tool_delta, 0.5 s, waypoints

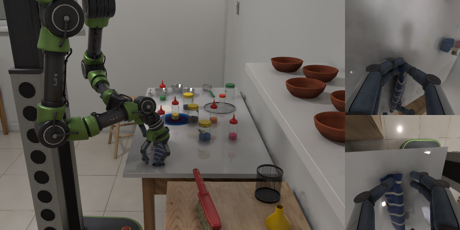R -84 705 1278, -19 98 0, -98 -19 -2, 31, tips 0 -25 145, 12 23 147, -12 23 147. L -77 690 1473, 51 86 0, 86 -51 1, 0, tips 0 6 143, 12 -5 145, -12 -7 145. Base. Camera 728, 0 37 93, 100 1 0

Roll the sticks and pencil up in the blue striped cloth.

R500500500500500500501t500499501i500500500m500500500 L500493503494500500500t500497499i500500500m500504498 B500500500
